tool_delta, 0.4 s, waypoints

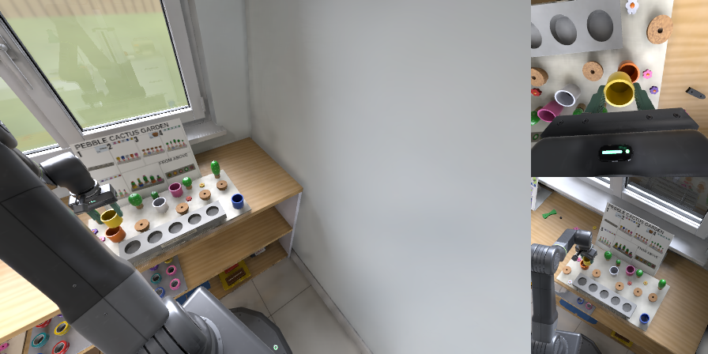R -547 583 415, 0 100 0, -85 0 -53, 49. Base. Camera 702, 0 69 73, 100 0 0

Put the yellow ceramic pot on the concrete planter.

R584479512500500500490
